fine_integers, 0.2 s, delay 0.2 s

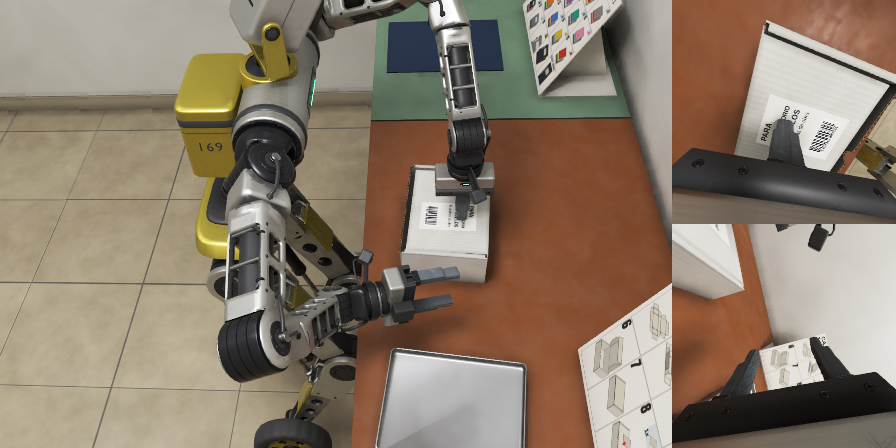R 357 -250 150, 95 30 -11, 11 0 99, 70. L 392 -18 95, 0 0 -100, -100 -2 0, 0. Base. Camera 298 -1066 1221, -11 67 -74, 99 8 -7
35683,-25032,15031,11386,15141,13905,6978,39176,-1839,9461,-22440,21932,-6,0,0,0,0

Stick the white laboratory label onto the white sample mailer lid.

35656,-25013,15065,11385,15138,13905,6978,36342,-1414,9476,-21120,23328,88,34,4,0,-1
